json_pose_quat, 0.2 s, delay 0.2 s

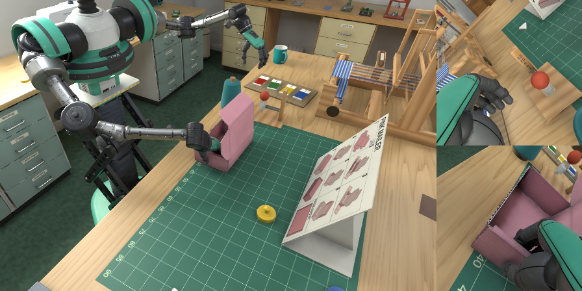R 545 -39 910, 0 0 -100, -11 99 0, 3, tips 15 50 122, 21 68 125, 4 68 125, -12 66 121, -28 88 110. L 467 444 1089, 0 -1 -100, -100 3 0, 62, tips 15 -8 124, 21 -85 126, 4 -85 125, -13 -86 121, -27 -87 109. Base. Camera 967 -670 1615, -39 66 -64, 85 53 3
{"right": {"position": [0.545, -0.039, 0.910], "rotation": [0.002, 0.055, -0.998, -0.001], "gripper": 0.003, "thumb": [0.015, 0.050, 0.122], "index": [0.021, 0.068, 0.125], "middle": [0.004, 0.068, 0.125], "ring": [-0.012, 0.066, 0.121], "little": [-0.028, 0.088, 0.110]}, "left": {"position": [0.467, 0.444, 1.089], "rotation": [0.004, 0.697, -0.717, 0.001], "gripper": 0.062, "thumb": [0.015, -0.008, 0.124], "index": [0.021, -0.085, 0.126], "middle": [0.004, -0.085, 0.125], "ring": [-0.013, -0.086, 0.121], "little": [-0.027, -0.087, 0.109]}, "base": [0.000, 0.000, 0.000]}

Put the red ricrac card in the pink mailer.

{"right": {"position": [0.547, -0.071, 0.910], "rotation": [0.003, 0.055, -0.998, -0.001], "gripper": 0.000, "thumb": [0.021, 0.085, 0.098], "index": [0.020, 0.045, 0.117], "middle": [0.004, 0.060, 0.123], "ring": [-0.012, 0.060, 0.119]}, "left": {"thumb": [0.015, -0.008, 0.125], "middle": [0.004, -0.086, 0.125]}, "base": [-0.002, 0.027, 0.000]}
